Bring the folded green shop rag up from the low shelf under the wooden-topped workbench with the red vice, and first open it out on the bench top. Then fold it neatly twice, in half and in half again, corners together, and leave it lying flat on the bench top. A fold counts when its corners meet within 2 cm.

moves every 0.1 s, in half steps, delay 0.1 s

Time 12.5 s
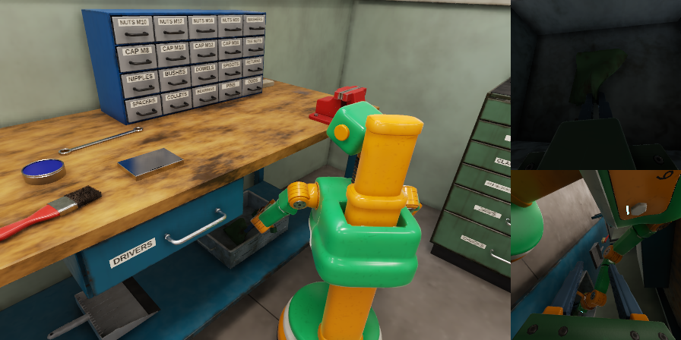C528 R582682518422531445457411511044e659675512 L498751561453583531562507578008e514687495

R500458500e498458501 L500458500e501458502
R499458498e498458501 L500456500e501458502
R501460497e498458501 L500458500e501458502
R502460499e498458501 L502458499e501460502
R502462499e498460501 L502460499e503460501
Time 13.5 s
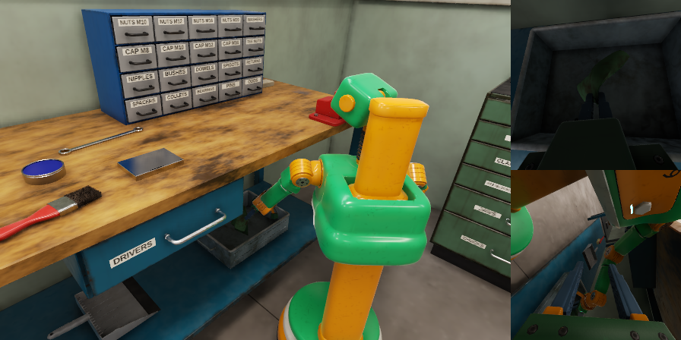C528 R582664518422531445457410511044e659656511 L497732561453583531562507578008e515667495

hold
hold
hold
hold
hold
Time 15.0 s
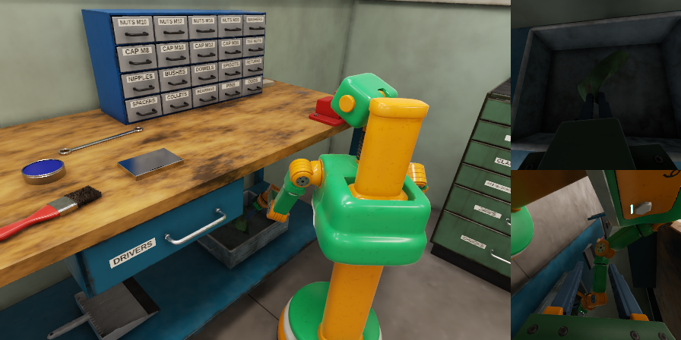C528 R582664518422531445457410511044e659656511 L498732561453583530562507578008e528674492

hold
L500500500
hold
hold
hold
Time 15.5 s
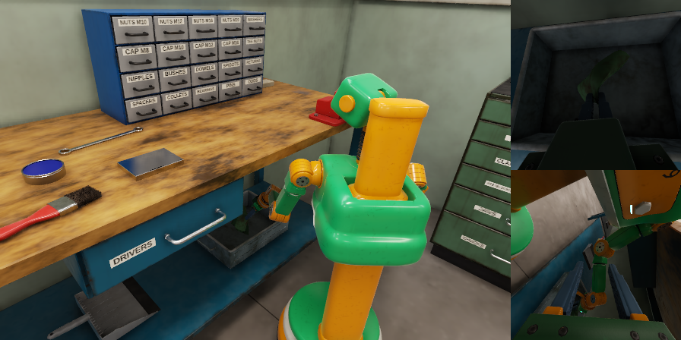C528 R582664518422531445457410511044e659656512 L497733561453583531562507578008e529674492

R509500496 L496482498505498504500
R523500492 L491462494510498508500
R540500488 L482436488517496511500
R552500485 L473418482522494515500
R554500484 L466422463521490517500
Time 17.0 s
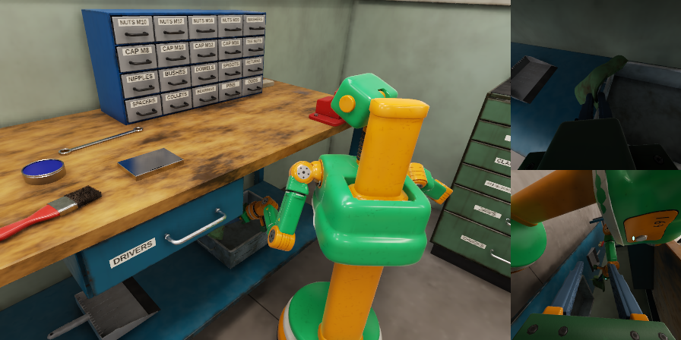C528 R606664512422530445457410511044e674651499 L473708518425559529536500593008e527670450

hold
R500500500 L498500497
L499500498500498500500
hold
hold
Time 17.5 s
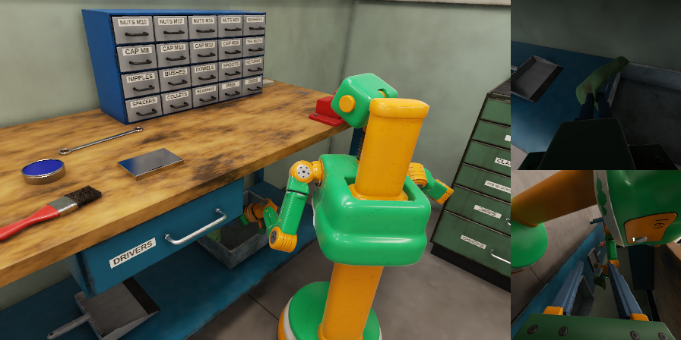C528 R607664512422530445457410511044e674651499 L472707514424558527533500594008e528669448

hold
hold
hold
hold
hold
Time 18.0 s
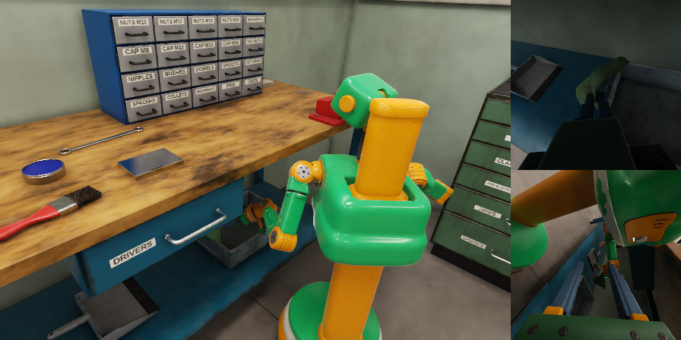C528 R607664512422530445457411511044e674651499 L472707514423558527533500594008e528669448

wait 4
L499500496500498500500
L498500482500494500500
L492502462500488500500
L483504434500480500500
L478504409500474500500e519480466
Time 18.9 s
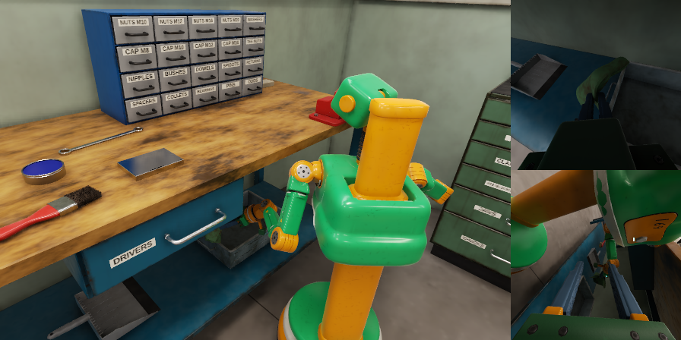C528 R607664512422530445457411511044e674651499 L471708511423559524529500596008e529668447

L476506394500468500500e521476462
L473506386498464501500e524478467
L475508385498464501500e525480472
L476508384498464501500e522480476
L476506384498464501500
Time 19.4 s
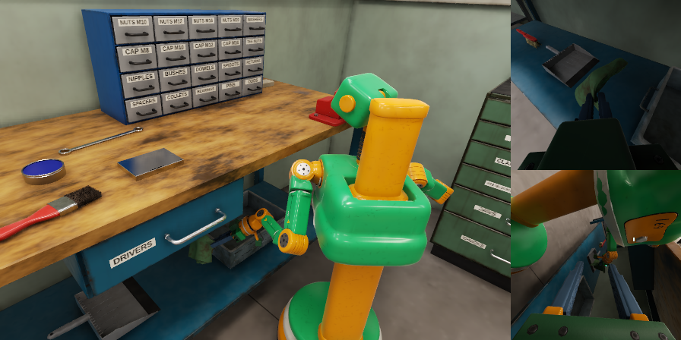C528 R607664512422530445457410511044e674651499 L465710483419559502502500600008e535662437

L476506384498464501500
L476508384500464500500e522496493
L480506386500464500500e521500498
L486506385499464498500e521504503
L495506383499466498500
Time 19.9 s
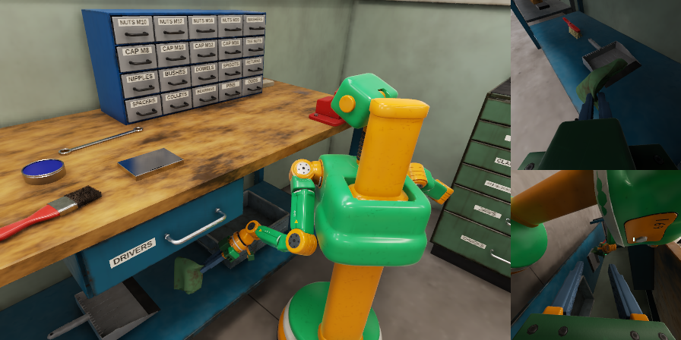C528 R607664511422530445457410511044e674651499 L458711453423559477471499596008e540659434

L505508384499466498500
L511506385501466497500e513498498
L513506386502468496500e509498499
L514506383501468497500e502500499
L515506385501466497500e493500500
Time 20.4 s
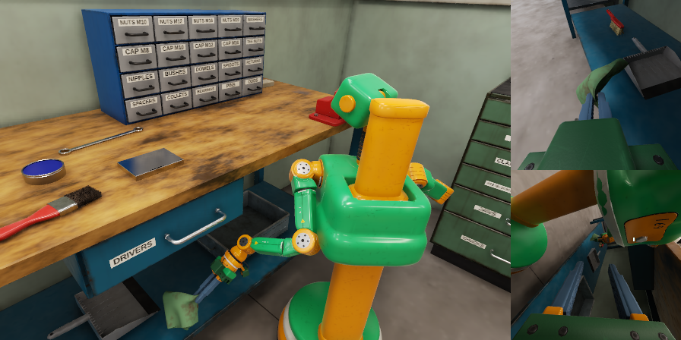C528 R607664511422530445457410511044e674651499 L459713422434562457444499583007e544658433

L517506388501468497500e488504503
L521502390502470496500e488500500
L528498390502470496500e486498497
L536490395502472496500e492494496
L546486398502476496500e498494497
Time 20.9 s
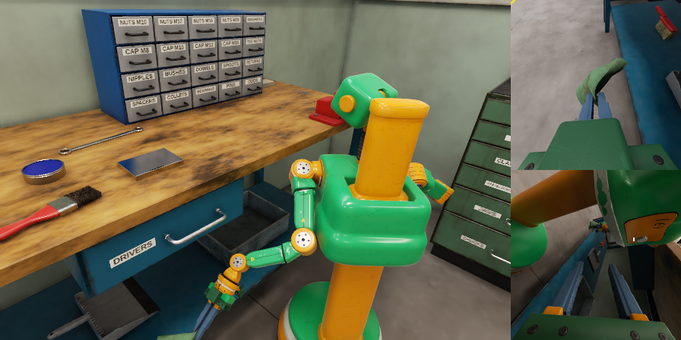C528 R607664511422530445457410511044e674651499 L464714392451565442424499565007e541657432

L551482399502476496500e498494497
L552482401502476496500e489492495
L551482407503478498500e482486490
L547484414502480499500
L535486434501484497500
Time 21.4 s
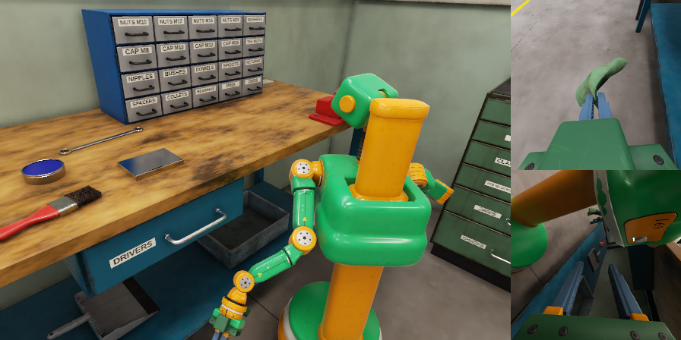C528 R607664511422531445457410511044e674651499 L477710365465569437412499548007e539654430

L524490456501488497500
L512494478
hold
hold
hold
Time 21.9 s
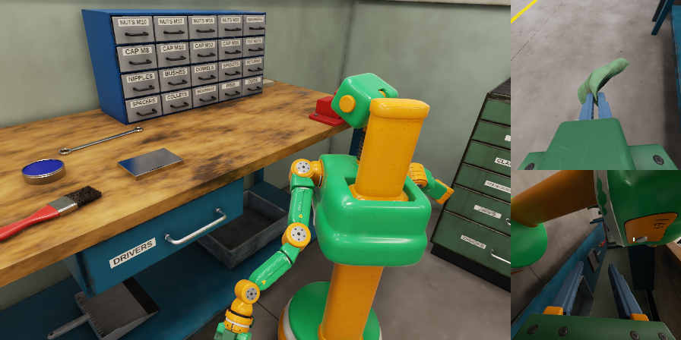C528 R607664511422531445457410511044e674651499 L482708355471570435409500541007e534650428

hold
hold
hold
hold
hold
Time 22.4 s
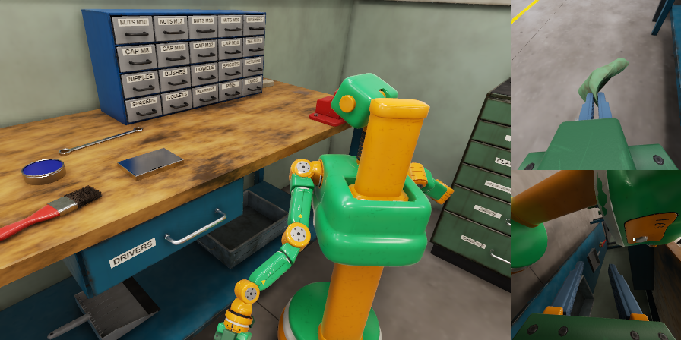C528 R607664511422531445457410511044e674651499 L482708355471570435409500540007e534650428

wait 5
R500496500 L501494502
R500484500e503478501 L501482502e503484501
R501466502e501460502 L500464500e500466500
R501452502e501454502 L500452500e502456499
R500450500e501456502 L501450502e506456498
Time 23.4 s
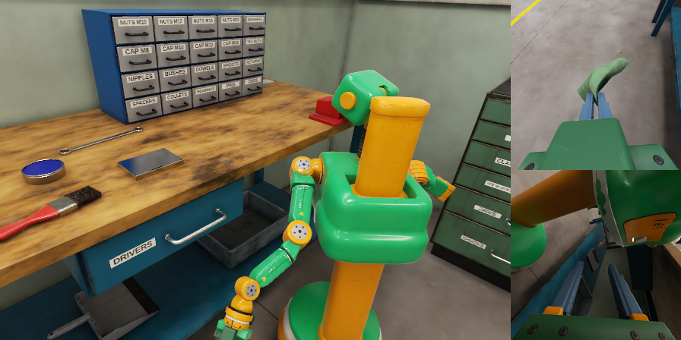C528 R607660511422531445457411511044e674646499 L482704355471570435409500540007e534646428

R500458500e500458500 L500456500e503458498
R501462502e498462501 L500460500e500460500
R501462502e498462501 L500460500e500462500
R498466501e498462501 L498466501e498464501
R498480501e497470499 L500480500e493470504
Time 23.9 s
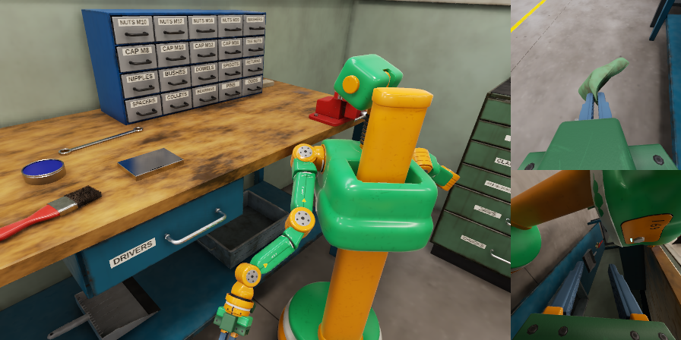C528 R607648511422531445457411511044e674635499 L482692355471570435409500540007e535635428

Le493484504
L501498502
hold
R501500502
hold
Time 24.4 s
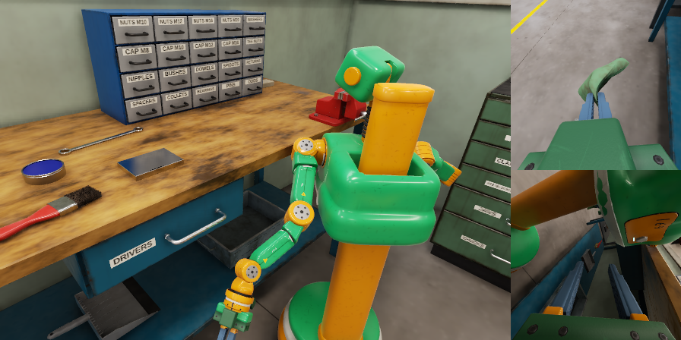C528 R606645511422530445457410511044e674631499 L482690355471570435409500541007e534631428

hold
hold
hold
hold
hold
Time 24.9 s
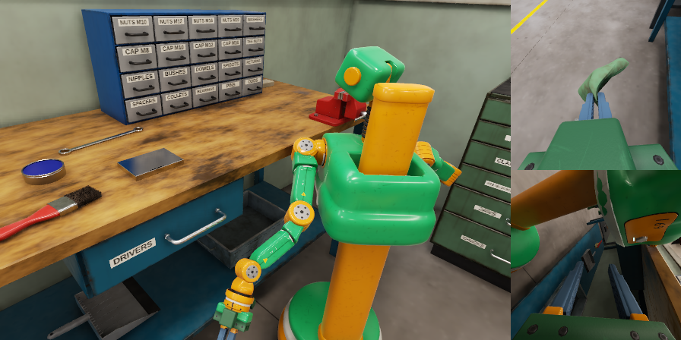C528 R607645511422531445457410511044e674631499 L482690355471570435409500540007e534631428

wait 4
R501496502 L500496500
R501490502e500490500 L500490500e500492500
R500484500e500482500 L500482500e499482503
R500478500e500474500 L501476502e499476503
R500470500e498468501 L501470502e501470502
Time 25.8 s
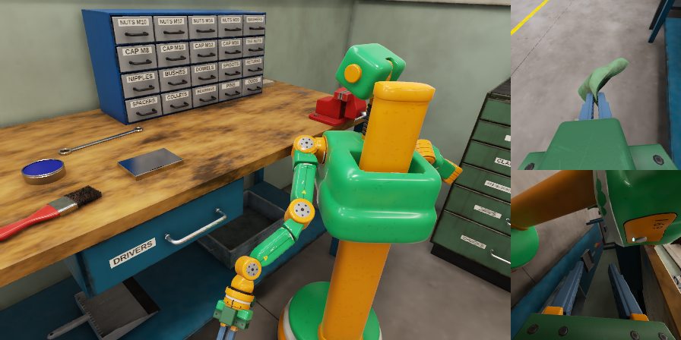C528 R607642511422531445457410511044e674629499 L482687355471570435409500540007e534629428

R499464503e498464501 L501464502e500462500
R499460503e498458501 L500458500e502458499
R501454502e501458502 L500452500e503458498
R500450500e501458502 L498448501e508458497
R500458500e500462500 L501458502e504460499
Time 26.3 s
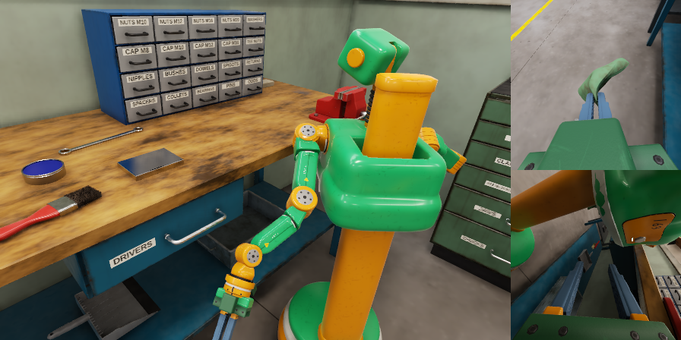C528 R607631511422531445457411511044e674619499 L482675355471570435409500540007e535619428

R501462502e500462500 L500462500e500462500
R501464502e500462500 L500462500e498462501
R500464500e500462500 L498460501e500462500
R500464500e498462501 L499462503e500462500
R499462503e498460501 L501462502e500462500
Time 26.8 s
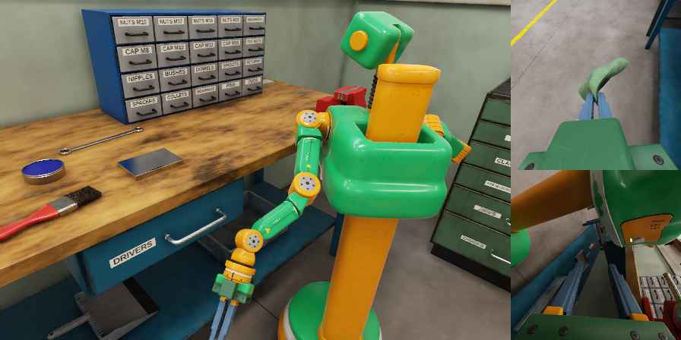C528 R607620511422531445457411511044e675609499 L482665355471570435409500541007e535609427

R499460503e498460501 L500458500e500460500
R501460502e500460500 L500458500e500460500
R500462500e500460500 L500462500e500460500
R500462500e500462500 L501462502e500462500
R501462502e498460501 L499460503e501462502
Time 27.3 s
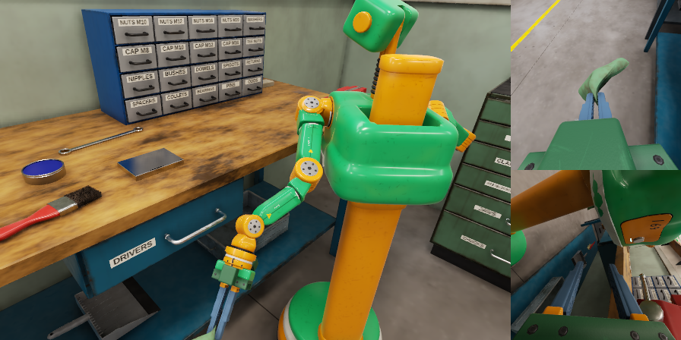C528 R606610511422531445457410511044e675598499 L482654355471570435409500540007e535598427

R501462502e498460501 L501460502e498460501
R499458503e500458500 L500458500e500458500
R498458501e500458500 L500458500e502458499
R500462500e500460500 L500460500e502460499
R501466502e500462500 L501462502e498462501
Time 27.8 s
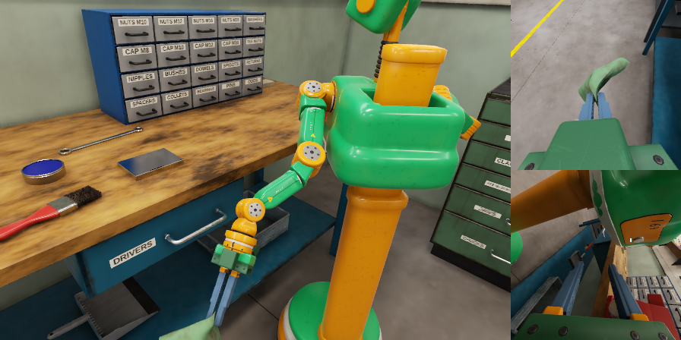C528 R606599511422531445457411511044e675587499 L482643355471570435409500541007e535587427

R501460502e498460501 L501460502e501460502
R501460502e500460500 L499458503e500460500
R501460502e500460500 L498458501e500460500
R499462503e500460500 L500460500e500460500
R498462501e498460501 L500462500e500462500
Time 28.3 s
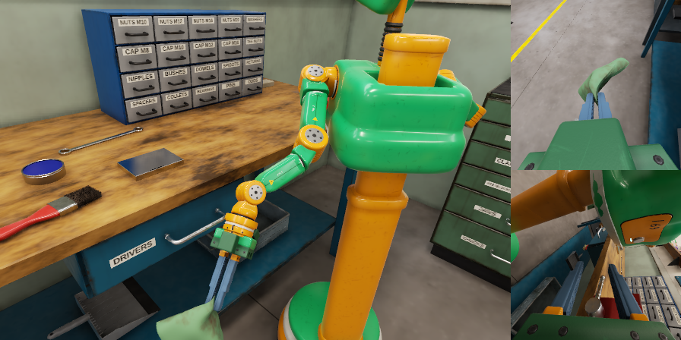C528 R607588511422531445457411511044e675576499 L482632355471570435409500541007e535576427

R500462500e500462500 L501462502e500462500
R501464502e500462500 L501462502e500462500
R501464502e498462501 L500462500e498462501
R501460502e498462501 L500460500e500462500
R501462502e500462500 L499462503e500462500
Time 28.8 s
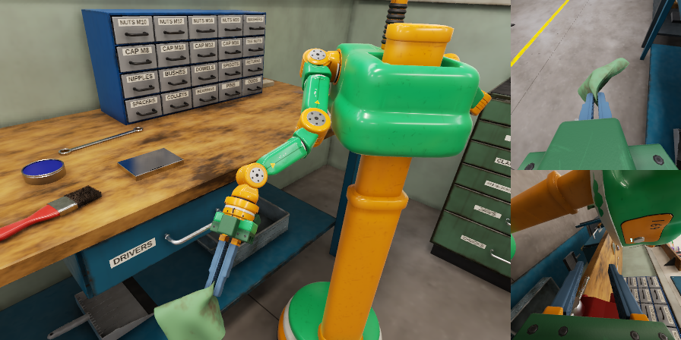C528 R607578511422531445457411511044e675566499 L482622355471570435409500540007e535566428

R499462503e500460500 L501460502e500460500
R499462503e500460500 L501460502e500460500
R501462502e500460500 L500460500e500460500
R500464500e500462500 L500462500e498462501
R500462500e500460500 L501462502e500462500
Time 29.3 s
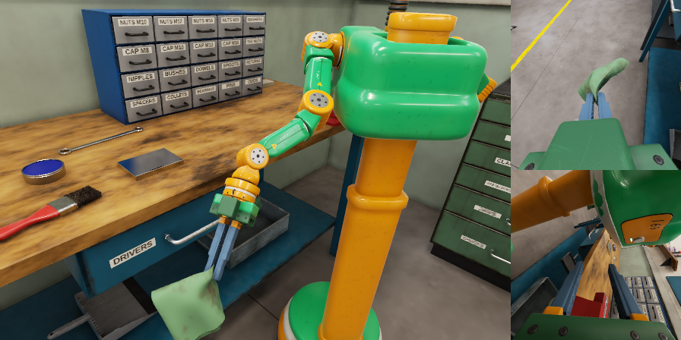C528 R607567511422531445457410511044e675555499 L482611355471570435409500540007e535555427

R499462503e498460501 L499462503e500462500
R499462503e498462501 L498460501e500460500
R501462502e500462500 L500460500e500462500
R501464502e500462500 L501462502e501464502
R501464502e500462500 L501464502e498462501
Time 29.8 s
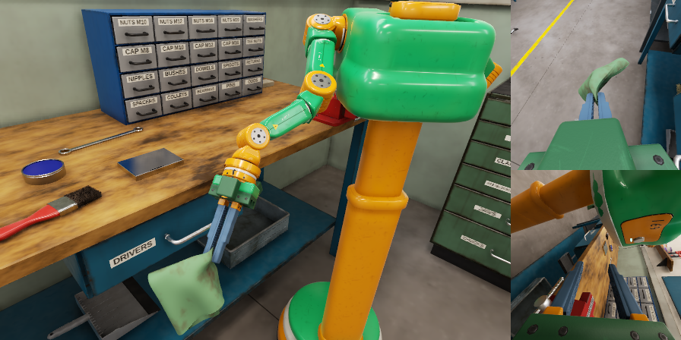C528 R607556511422531445457411511044e675545499 L482601355471570435409500540007e535545427

R501468502e497464499 L501468502e497462502
R499474503e497466499 L498472501e493466504
R498482501e500476500 L499480503e497476502
R498488501e500486500 L501488502e500486500
hold
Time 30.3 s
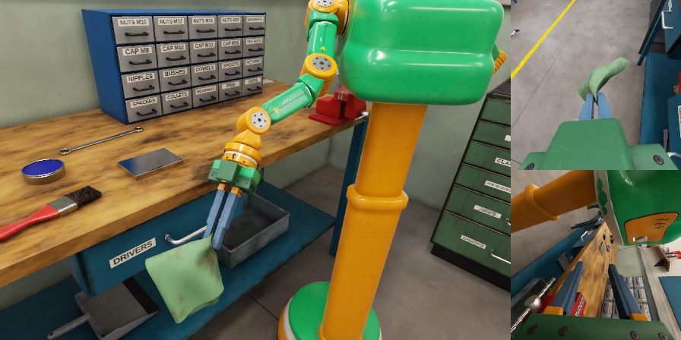C528 R606549511422530445457410511044e674536499 L482594355471570435409500541007e534536428

hold
hold
hold
R501500502
hold
